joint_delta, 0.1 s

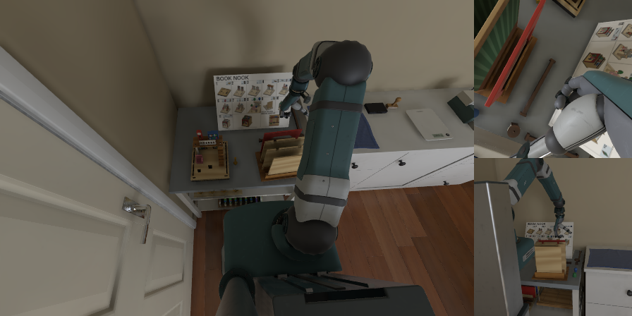R joints 12 45 88 44 -89, 592 -146 969, -8 -60 -80, 21 77 -60, 66, tips 31 -14 122, 22 66 96, 5 68 101. Torso joints 718. Base. Head -3 61. Camera 5 169 1651, 48 -3 -88, -6 -100 0

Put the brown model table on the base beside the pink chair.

R551558414514557498t485502501i500500500m500501501 B500500500 E500500
